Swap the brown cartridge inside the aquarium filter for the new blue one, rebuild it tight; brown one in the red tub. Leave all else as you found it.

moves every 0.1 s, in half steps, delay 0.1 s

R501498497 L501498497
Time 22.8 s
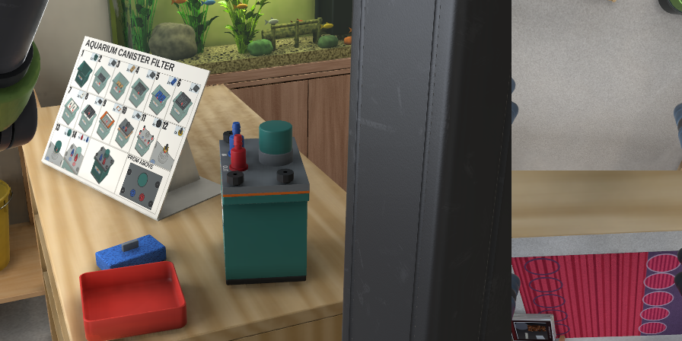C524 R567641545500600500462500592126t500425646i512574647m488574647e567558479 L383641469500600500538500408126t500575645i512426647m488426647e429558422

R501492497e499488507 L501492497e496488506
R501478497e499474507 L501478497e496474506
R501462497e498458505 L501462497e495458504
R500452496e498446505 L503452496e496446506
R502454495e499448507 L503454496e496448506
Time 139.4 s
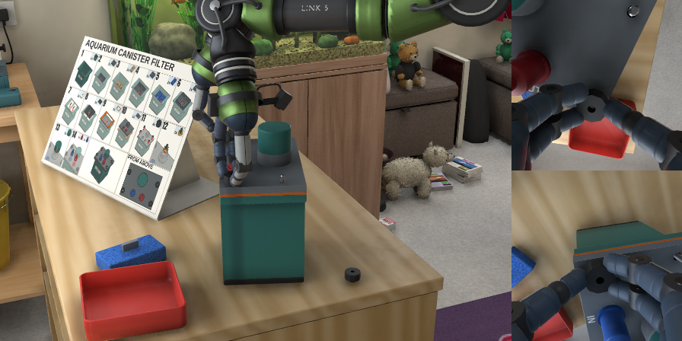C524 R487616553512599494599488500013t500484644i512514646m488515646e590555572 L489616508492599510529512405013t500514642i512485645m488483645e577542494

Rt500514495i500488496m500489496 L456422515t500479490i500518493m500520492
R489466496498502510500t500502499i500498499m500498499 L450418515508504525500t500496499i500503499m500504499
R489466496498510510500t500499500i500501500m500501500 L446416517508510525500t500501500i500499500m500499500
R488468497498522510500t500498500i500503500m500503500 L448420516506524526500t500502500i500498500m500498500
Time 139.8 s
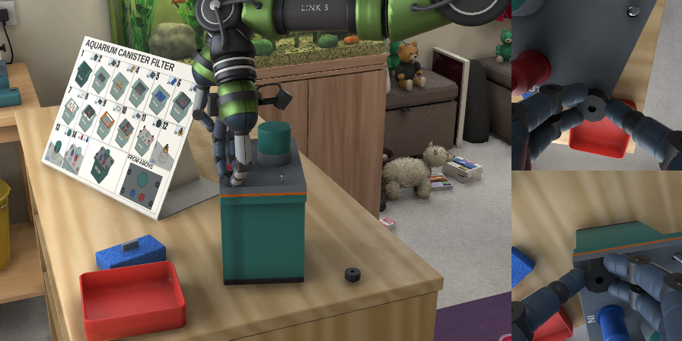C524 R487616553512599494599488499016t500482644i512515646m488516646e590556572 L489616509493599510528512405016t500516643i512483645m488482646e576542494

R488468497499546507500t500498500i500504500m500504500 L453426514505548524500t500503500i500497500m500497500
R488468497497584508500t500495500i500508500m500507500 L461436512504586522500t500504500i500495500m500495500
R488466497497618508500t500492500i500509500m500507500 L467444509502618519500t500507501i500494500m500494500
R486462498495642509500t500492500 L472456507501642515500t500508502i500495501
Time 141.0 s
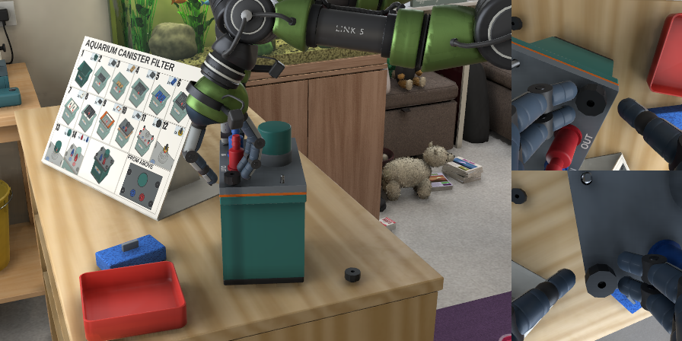C524 R489617554495599488494488401034t500474645i512525646m488525646e580546565 L487615509511599508403513477034t500526645i512475647m488475647e589555487

R451416486492540526500 L491474504502540508500
R452422488492540524500 L489472505503540510500
R464432491494536520500 L489470505503536510500
R451414486492524526500 L488470503503524510500
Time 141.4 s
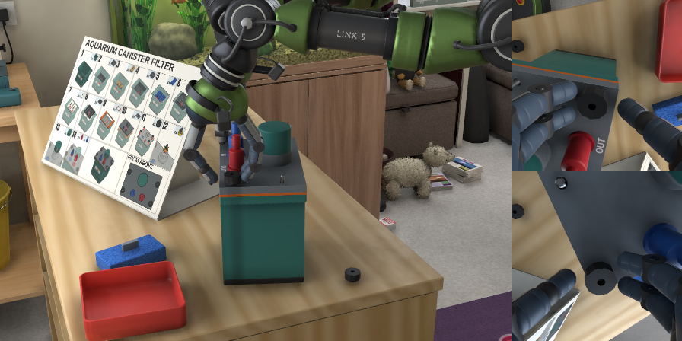C524 R489617554493599490473488405034t500474645i512525646m488525646e577542564 L488615509512599506401512499034t500526645i512475647m488475647e589555486

L488472503
R442408486
hold
hold
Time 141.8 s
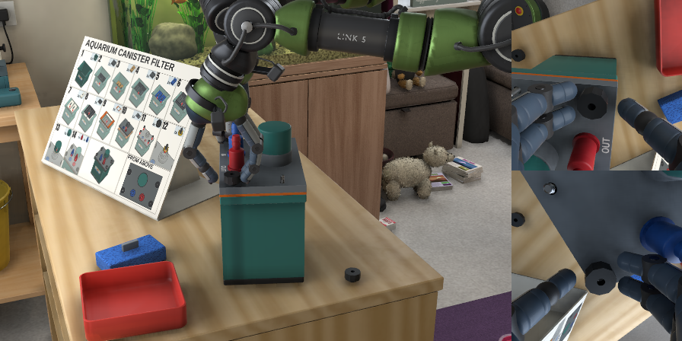C524 R488616554492599490468488406034t500474645i512525646m488525646e576541564 L488615509512599505401512504034t500526645i512475647m488475647e589555486

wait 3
R453420489 L491472504
L491472504502500508500
hold
hold
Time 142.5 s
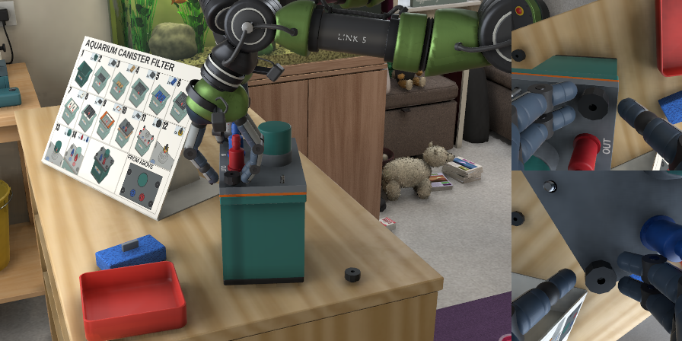C524 R488616554492599490468488406034t500474645i512525646m488525646e576541564 L488615509513599505401512504034t500526645i512475647m488475647e589556486

hold
Rt500506500i500494500m500494500 L488472503t500494500i500505500m500505500
R454420487492498526500t500503500i500498500m500498500 L488472503502498508500t500490500
R455420489494492525500t500517494i500487496m500487496 L488472503502494508500t500493500i500505500m500506500
R456422488494486525500t500504500i500496500m500496500 L490472503502488508500t500495500i500505500m500506500
R457424490494474525500t500502501i500497501m500497501 L490470503502476508500t500497500i500505500m500505500
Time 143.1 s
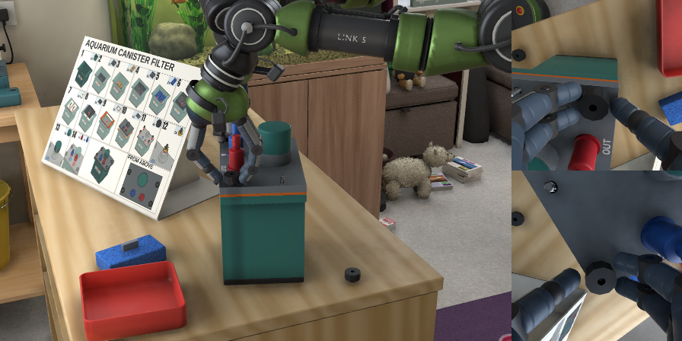C524 R489616554493599490470488405019t500483643i512518645m488519645e577542564 L488616509513599505401513502022t500519645i512480647m488480647e589555486

R460430490496458524500t500505499i500496500m500495499 L489470501502458508500t500494498i500504499m500505499
R465440492497424521500t500523489i500482493m500482493 L489470501503422507500t500480491i500514495m500514494
R471450494500388518500t500528484i500478490m500477490 L489468501503388507500t500470483i500522490m500523489
R475456494501362515500t500528483i500480490m500476489 L487462504504362509500t500473485i500519491m500522490
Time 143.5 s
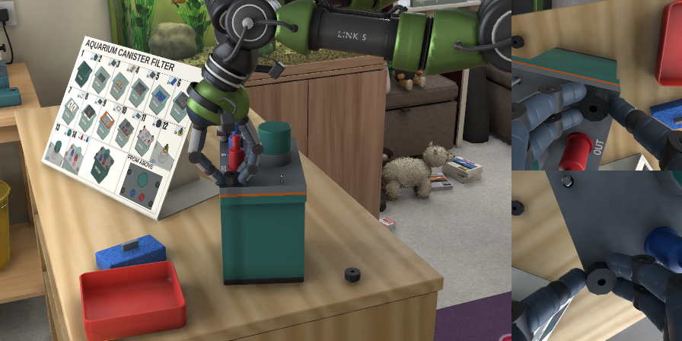C524 R488616554495599487496487401014t500485643i512515645m488518646e581547566 L488616509512599509404514476016t500516645i512484646m488483647e589555487

R480460494501348515500t500530481i500478489m500474487 L485454505505350511500t500474487i500518493
R483464493500344513500t500532478i500476487m500471485 L479446508505344515500i500518492m500522490
R488466493502348513500t500533478 L472438511506348517500t500473486i500519492m500523490
R489468492502376513500i500475487 L468432511505376520500
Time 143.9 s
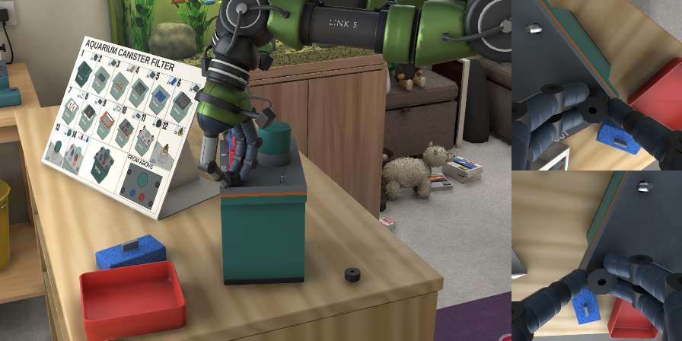C524 R488616554506599486569486429013t500486642i512514645m488517645e588554569 L489616509503599514452514414014t500515644i512485645m488483646e584550491

R489470492501408511500t500533478m500470484 L464428513506408522500
R490470494500434509500 L460424513507434523500
R490470494500446509500 L456422515509446524500m500524489
R492470493498450510500 L451418514509450524500
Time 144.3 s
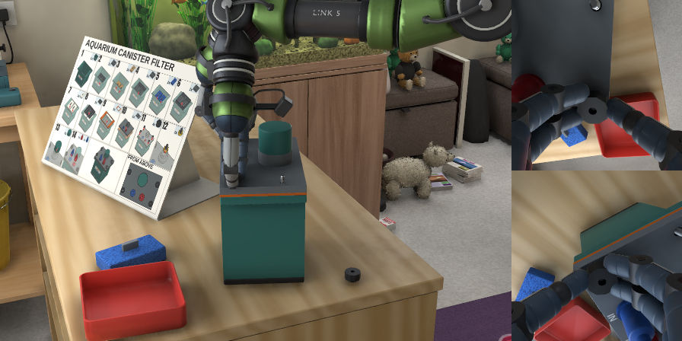C524 R487616554510599491595488473012t500486642i512514644m488517645e590556571 L489616509496599512501512401014t500515644i512485645m488483646e580545493

R492470493498452510500 L455424513509452522500
R492470493497460508500 L450412515509460527500
L448412516m500525489
Lt500473485i500520491
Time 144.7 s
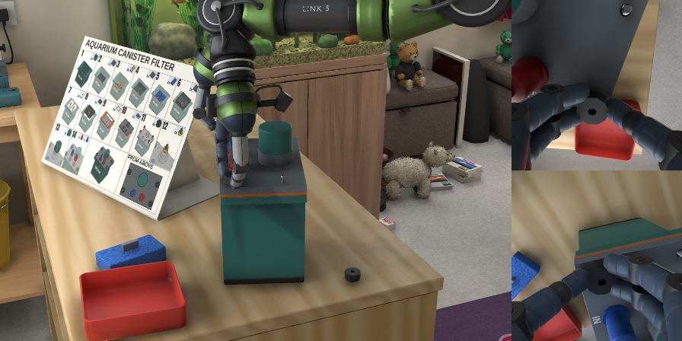C524 R487616553511599494599489495012t500486642i512514644m488517645e590556572 L490616509495599510524511404014t500515644i512485645m488482646e577542494

Lt500472485m500526488
R492468493
Ri500476488
R491468495498500510500 L462424509509500527500
hold
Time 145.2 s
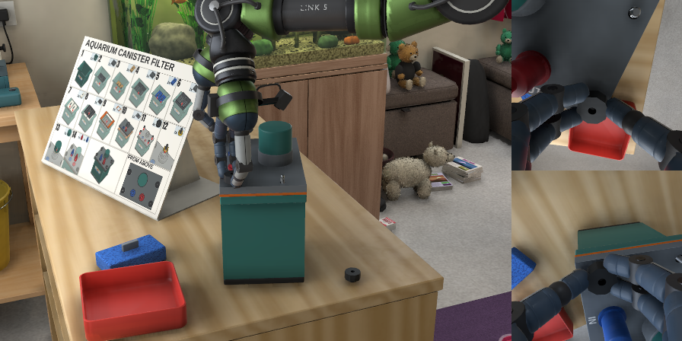C524 R487616554512599494599488500012t500486642i512514644m488517645e590556572 L490616509493599509529511405014t500515644i512485645m488482646e577542494

hold
hold
R490468494499502507500t500527483i500480491m500475487 L451420513508504525500t500478489i500517493m500523491
R492468493499506507500t500511495i500492497m500490496 L446416513508508525500t500491497i500507498m500509498
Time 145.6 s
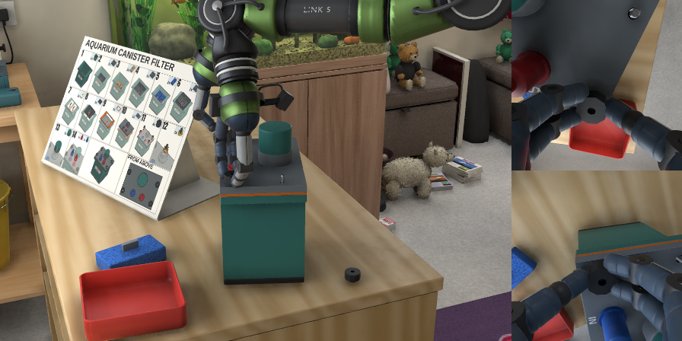C524 R487616554511599494599489500012t500486642i512514644m488517645e590556572 L490616509492599510529512405014t500514643i512485645m488482646e578543494

R490468494499518507500t500499500i500501500m500501500 L446418513507520523500t500501500i500499500m500499500
R491468495497536508500t500498500i500502500m500502500 L451422513505538524500t500502500i500498500m500498500
R491468495496574506500t500498500i500504500m500503500 L456432510504574522500t500503500i500497500m500497500
R491468495496610506500t500498500i500504500m500504500 L462442509503610521500t500503500i500497500m500496500
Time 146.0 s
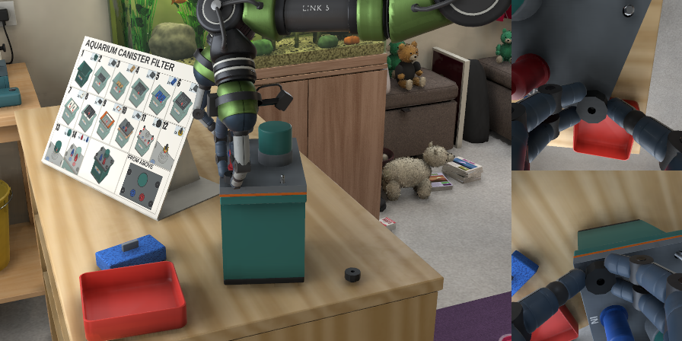C524 R487616554511599493599488489018t500482643i512516645m488519646e590556572 L490616509495599511518512402019t500517644i512482646m488480646e578544494

R489464496495638507500i500504500 L469452508502638517500t500507500i500494500m500496500
R485460496496652511500t500500499 L478462506501652515500t500508501i500493501
R479452497495658513500i500501500 L486470502499656512500t500506501i500495501m500498500
R473442495494656516500t500501499 L490474503499656512500i500498501
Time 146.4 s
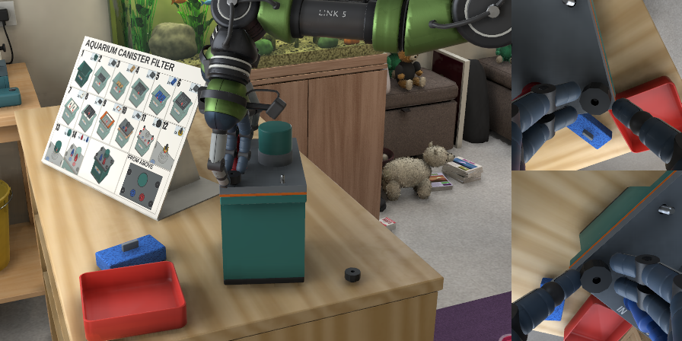C524 R488616553505599486566486426024t500480643i512520645m488522646e587553568 L488615510503599515448514416031t500524645i512476646m488476646e586552490

R465434492493640517500 L489478501498640510500
R460424490492620520500t500502499 L490480503499620512500
R452416488491604522500t500501500i500501500 L492480502498602510500
R449412487492582524500t500497502i500503501m500502500 L492480502500582509500
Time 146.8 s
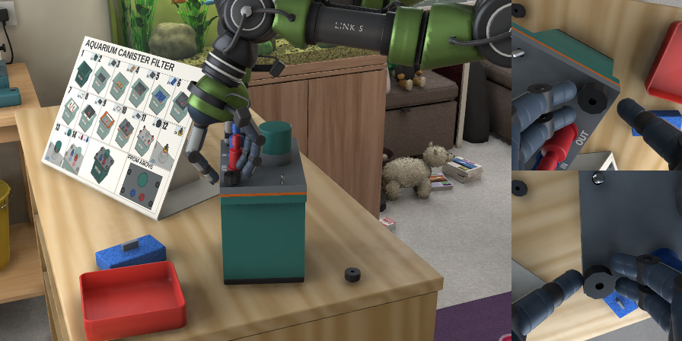C524 R489617554495599487497487401024t500480642i512520645m488522646e580546565 L487614510511599509404513475033t500526645i512475647m488475646e589555487

R449412487492554526500t500496503i500504502m500502501 L493478503500552509500
Rt500496502i500503501
Rt500497502i500502501
Ri500502500m500501500
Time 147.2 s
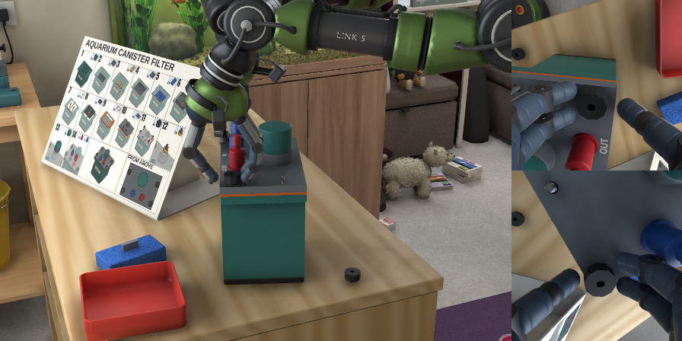C524 R489616554492599490468488406030t500477645i512523646m488524647e577542564 L488615509512599505401512503033t500526645i512475647m488475646e589556486

Rt500498500
Rt500499500
Rt500499500
Rt500505500i500493500m500493500 L488472503t500493500i500506500m500505500
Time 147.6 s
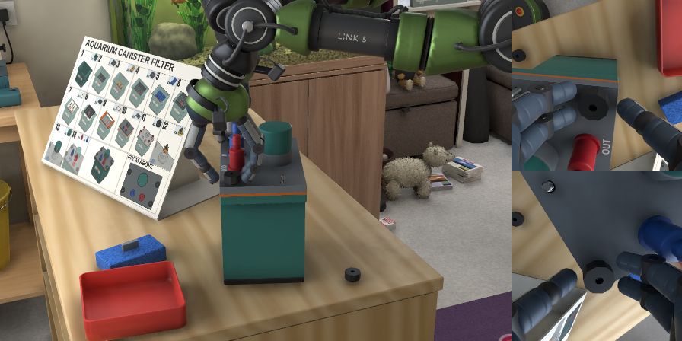C524 R489616553491599490468488406033t500475645i512525646m488525646e577542564 L488615509512599505401512504033t500526645i512475647m488475646e589556486

R454422487494498525500t500505500i500490500m500490500 Lt500490500
R455422489494496525500t500505500i500496500m500495500 L490472503502496508500t500496500
R455422489494490525500t500505500i500495500m500495500 L490472503502492508500t500496500i500506499m500505500
R455424490494482525500t500505500m500497500 L488472503503484507500t500498500i500505500m500505500
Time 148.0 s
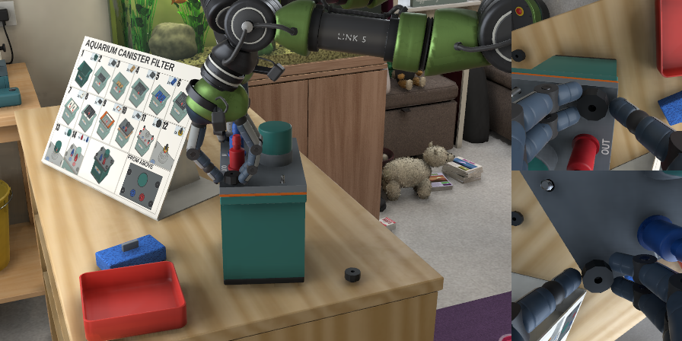C524 R489616553492599490469488406022t500479645i512518646m488518647e577542564 L488615509512599505401512503022t500519645i512480647m488480646e589556486

R457428490496470524500t500508497i500494498m500494498 L488472503503472507500m500505500
R463436491497446521500t500520491i500485494m500484494 L487470502503446507500t500487495i500510497m500509497
R467444491498408519500t500529484i500476489m500477489 L490470503503408507500t500474486i500521490m500520491
R472452493499376516500t500526486i500479491m500479491 L488466503504376509500t500470483i500524488m500523489
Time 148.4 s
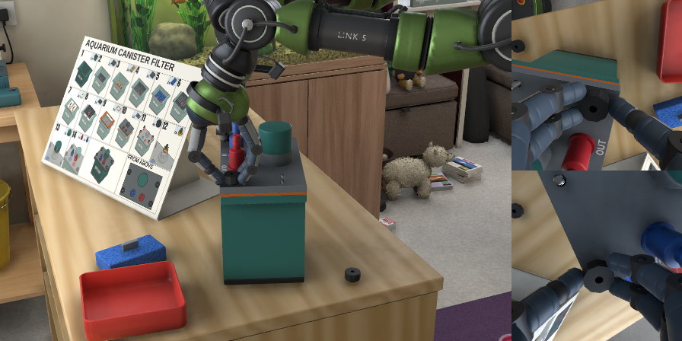C524 R488616554494599488487487402015t500483645i512515646m488515646e580546565 L488616509512599508402513484017t500517645i512484647m488482647e589555487

R477458493501354515500 L487460504505354511500t500475487i500520491m500520491
R481462493502346514500t500525488 L481452507504346513500m500521491
R483466493502344513500 L476444509505344515500t500475488i500519492m500522491
R484468494502360513500t500525488 L468436511506360517500
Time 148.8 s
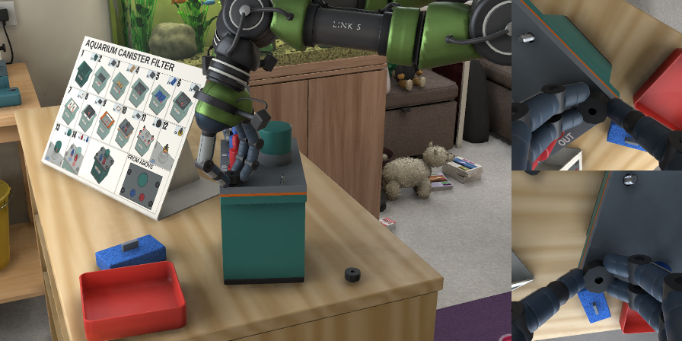C524 R488616554504599486559487421014t500483644i512514645m488514646e588553568 L489616509505599514441514420014t500515644i512486646m488483646e585551491

R484470494501392511500t500524488i500482492m500481491 L463434511507392519500
R487472495501426511500t500523489m500482492 L460430513506426522500
R487472495500448509500t500521490i500482492m500482492 L455426513507446523500t500476488i500516493
R489472496500456509500t500520491i500483493m500483492 L453424514508456525500
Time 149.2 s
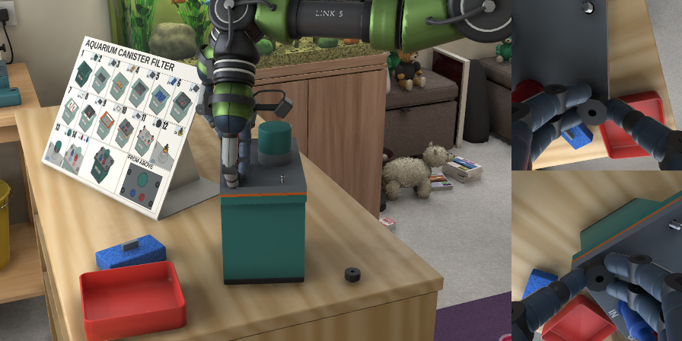C524 R487616553509599491594488467014t500484644i512515646m488514646e590555571 L490616509497599512495512401013t500515644i512487645m488482646e580546493

R489472496499458507500t500519491 L451420513509458524500
R491472495499460507500t500518492i500484493m500484493 L447418514509460524500t500477489
R491474495499460507500 L464440508506460517500i500515494
R491474495499470507500m500485493 L447416514508468525500t500478489
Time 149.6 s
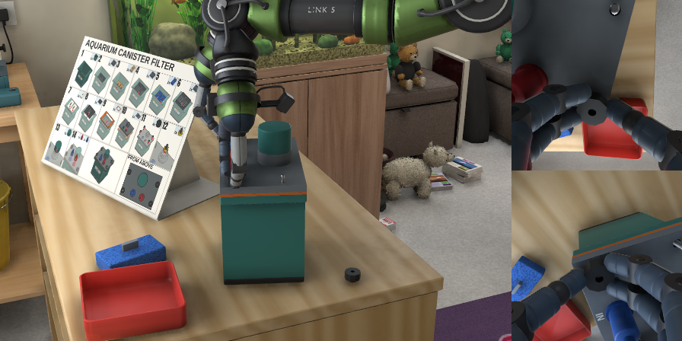C524 R487615553511599493599489490014t500484644i512515646m488514646e590556572 L490616509495599511518512402013t500515644i512487645m488482646e577542494

Rt500517493i500485494 L445412515
L442408517508492531500i500514494m500523491
hold
hold
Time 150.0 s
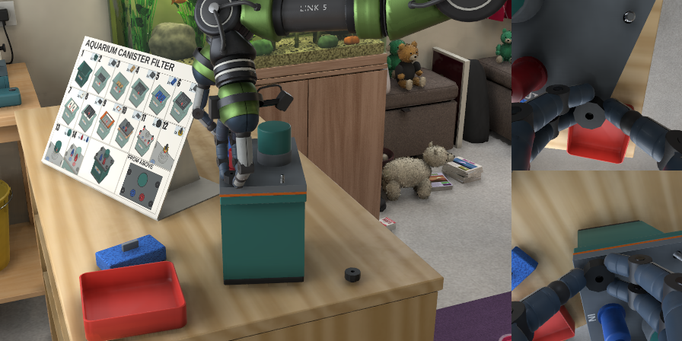C524 R487616553511599494599489500014t500483644i512515646m488514646e590556572 L491617509495599509529510405011t500513643i512490644m488480647e576541494

Rt500517493m500486494
R489470496498500510500 L460426510509502527500
hold
hold
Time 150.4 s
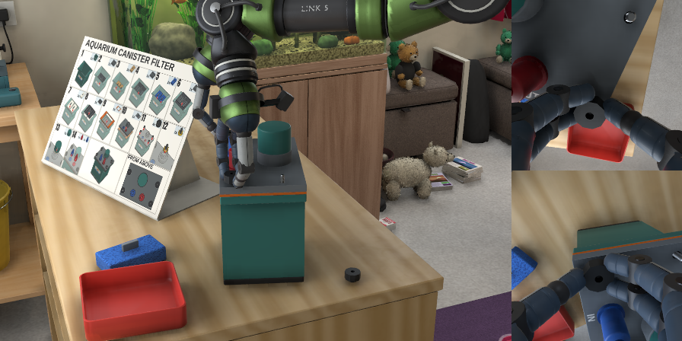C524 R487616553511599494599489500014t500483644i512515646m488514646e590556572 L491617509494599509529511405010t500513643i512490644m488480647e577542494

R488470494499500507500
R491472495 L463430511
hold
R491470495498500510500
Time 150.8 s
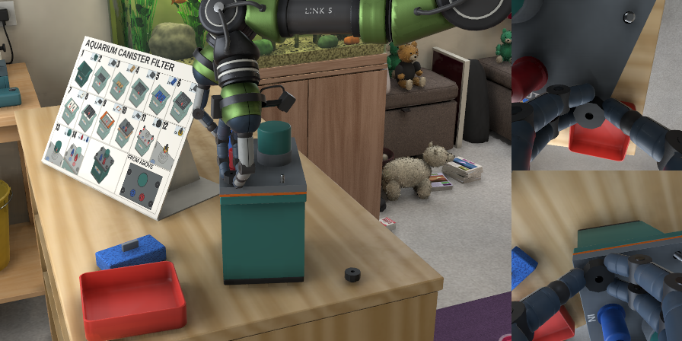C524 R487616553511599494599489500014t500483644i512515646m488514646e590556572 L491617509492599510528512405010t500512643i512490644m488480647e578544494

L462428509507500523500
L465430510
R491470495499500507500
hold
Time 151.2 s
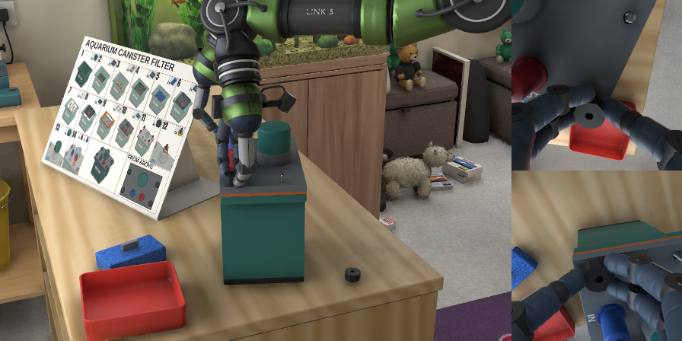C524 R487616553511599494599489500014t500483644i512515646m488514646e590556572 L491617509492599510529512405010t500512643i512490644m488480647e579545494

hold
Rt500515494i500487494m500487494 L449420514507502523500t500483492i500512495m500521492
R492472497497504508500t500507498i500494498m500494498 L440414513507506523500t500492497i500505498m500510497
R492472497497516508500t500499500i500501500m500501500 L442414513506518522500t500501500i500499500m500499500
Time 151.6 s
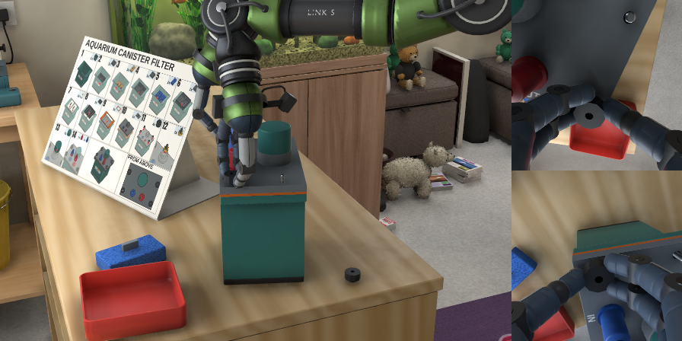C524 R487616553511599495599489500014t500483644i512514646m488514646e590556572 L491617509492599510528512405011t500513643i512490645m488480647e578543494

R490472498496536506500t500499500i500502500m500502500 L446420513505538524500t500502500i500498500m500498500
R490472498496576506500t500498499i500504500m500504500 L453430509504576522500t500502500i500498500m500497500
R490470498496614506500t500498499i500505500m500504500 L460442508503614521500t500503500i500497500m500496500
R486468498495642507500t500494500i500509500m500509500 L468452507502642517500t500507501i500490500m500495500
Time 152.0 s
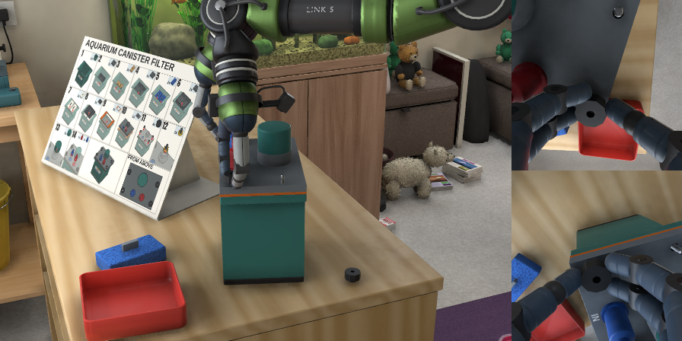C524 R488616553511599491596488476021t500479645i512517646m488516646e590555571 L490616509496599512505513401018t500517644i512486646m488477647e580546493

R481460498494654510500t500494500 L474460506501656515500t500509501i500489500m500498500
R477454498493658512500t500494501i500505501 L485470505499658512500t500510501i500489500
R471444496494654516500t500493502 L490480503498654510500t500505501i500494501
R463432493493626519500t500499501 L492482502496626511500t500501501i500499501
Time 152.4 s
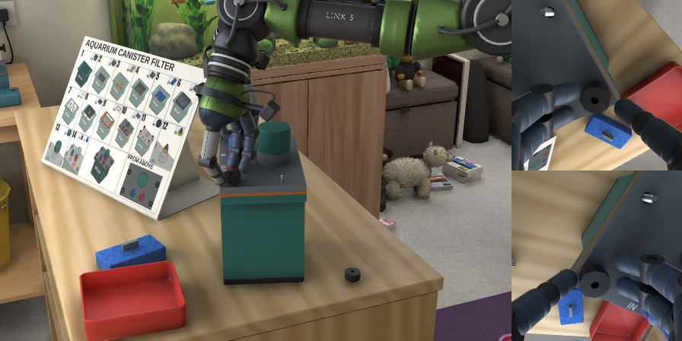C524 R489617554504599485556485419033t500474645i512524646m488524646e587552568 L488614509504599514437514423033t500525645i512476646m488474647e586552490

R461428492494594520500t500502500 L492482502498592510500
R458424491494568520500i500501500 L494482501500566509500
R455422489493556523500 L495482503502554508500
R454418487493552523500 L493480503502550508500
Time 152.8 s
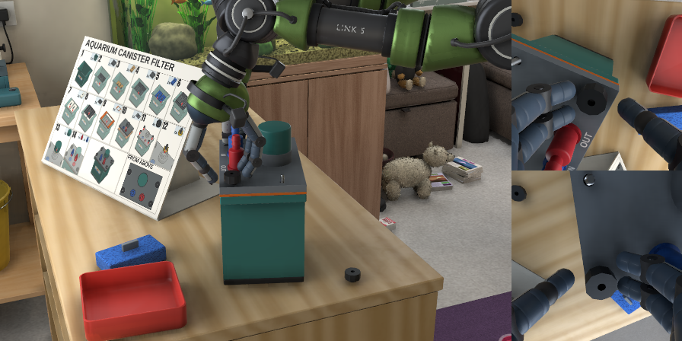C524 R489617554495599487499487401034t500473645i512525647m488525646e581547565 L488615509510599509405512472035t500526646i512474647m488475647e589555487

R458424487493550521500 L491476504502550508500
R451414486492540524500 L491474504502540508500
L491474504502526508500
hold
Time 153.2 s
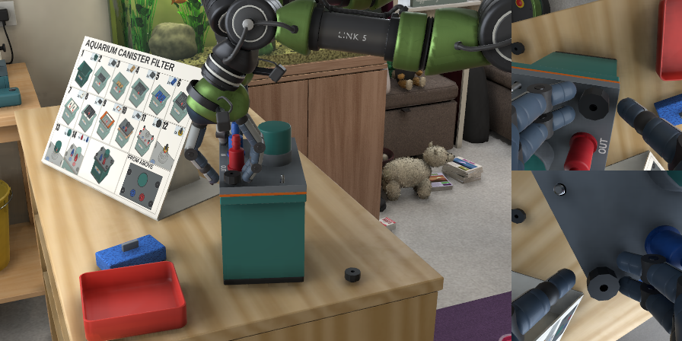C524 R490617554494599490472489405034t500473645i512525646m488525646e577542564 L488615509512599506401512499034t500526646i512475647m488475647e589555486

hold
hold
hold
Rt500505500i500495500m500496500 L490472503502498508500t500495500i500505500m500506500
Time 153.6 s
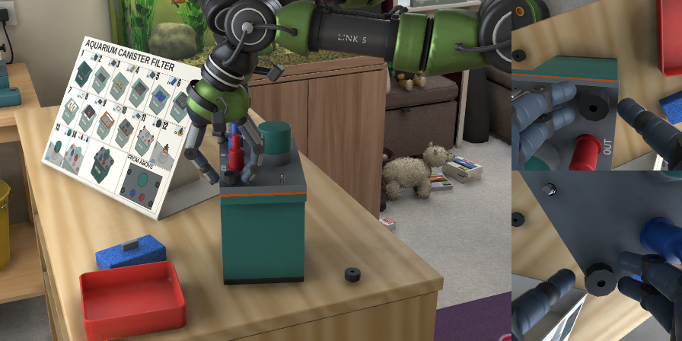C524 R489616554492599490468488406034t500473645i512525647m488525646e576541564 L488616509513599505401513504034t500526646i512475647m488475647e589556486

R450416489493498528500i500496500 Li500510500
R450418489493494528500t500511497i500491498m500492498 L488470503502494508500t500495500i500505500m500506500
R450420489495486527500t500502500i500497500m500498500 L488470503502488508500t500495500i500505500m500506500
R455424489495474527500t500503501i500496501m500497501 L488472503502474508500t500495500i500504500m500505500
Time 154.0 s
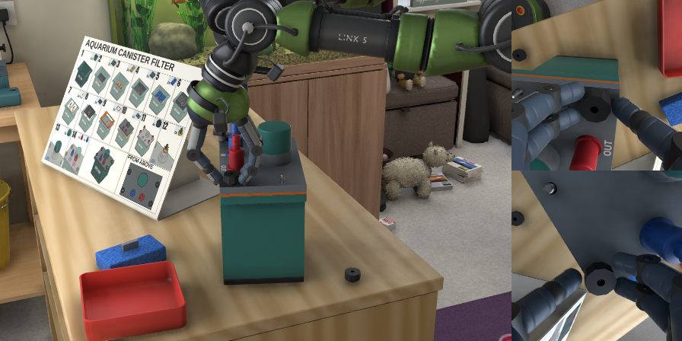C524 R488616554492599490470488405020t500481644i512519646m488519645e576542564 L488616509513599505401513501022t500521646i512481647m488481647e589556486

R457428490496458524500t500497502i500497501m500502501 L490472503502458508500t500495498i500505498m500505498
R464438491497422521500t500506498i500495498m500496499 L490470503503422507500t500485494i500513496m500512495
R471448494500388518500t500524489i500481492m500481493 L490468503503388507500t500477489i500518493m500519492
R476456496501362515500t500503499i500497499m500498500 L487464502504362509500t500477489i500518493
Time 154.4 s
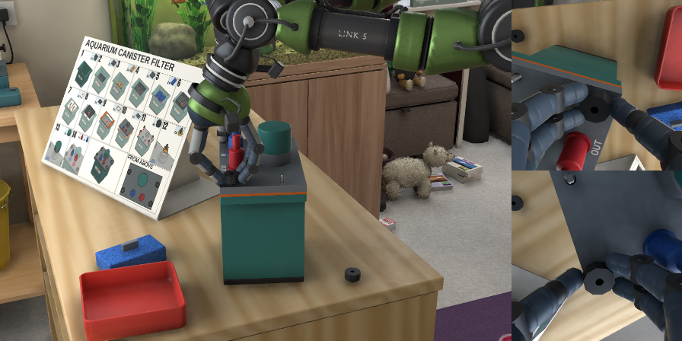C524 R488616554495599487496487401018t500482645i512515646m488519646e579544565 L489616509512599509404513475016t500518645i512485646m488484646e590556487

R480460496501350515500t500517493i500488496m500488496 L484456503505350511500t500476488m500518492
R484464494502346513500t500530484i500477490m500478490 L478448506507346514500t500477489m500517493
R486468494502348513500t500535479i500474487m500473487 L474440510506348517500
R486470494502368513500t500533481i500476488m500476488 L469432510506366517500
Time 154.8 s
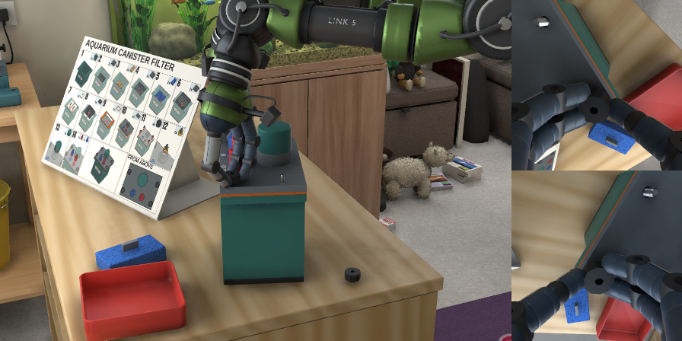C524 R487616554507599487576487437013t500484644i512513645m488516646e588554569 L489616509501599515460514409014t500517644i512486646m488485646e585551491

R488470493501392511500t500529484i500478490m500478490 L464426513507390519500
R488470493501410511500t500527486i500480491m500480491 L458420514509410522500i500517493m500518492
R489470492500422509500t500525487i500481491m500481492 L454416515509422524500
R489470492498444510500t500524489i500482492m500483493 L453416514509444524500
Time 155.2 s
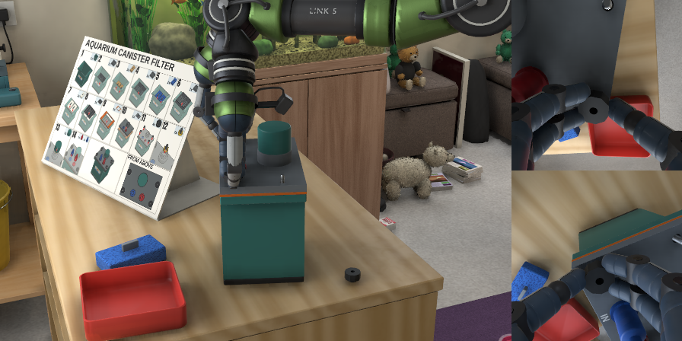C524 R487616554511599493598488487013t500484644i512513646m488516646e590556572 L489616509494599511515512402014t500516644i512486646m488485646e578544494

Rt500523489i500483492
Rt500522490i500483493m500484493
Rt500521490i500484493
hold
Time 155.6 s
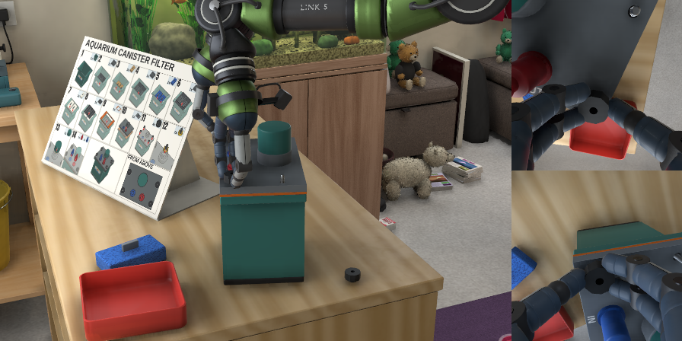C524 R487616554512599494599488501014t500484644i512513646m488516646e590556572 L489616509493599510529511405014t500516644i512486646m488485646e576541494

Rt500520491m500485494
R491468495499502507500t500511496i500492497m500492497 Lt500488495i500509496m500510496
R491468495499504507500t500501500i500499500m500499500 L451416513507504528500t500499500i500501500m500501500
R491470495499512507500t500499500i500501500m500501500 L452418512507512528500t500501500i500499500m500499500
R491470495497526508500t500498500i500503500m500503500 L455422513506526526500t500503500i500498500m500498500
R491470495497554508500t500497500i500504500m500504500 L459430511505554524500t500504500i500497500m500497500
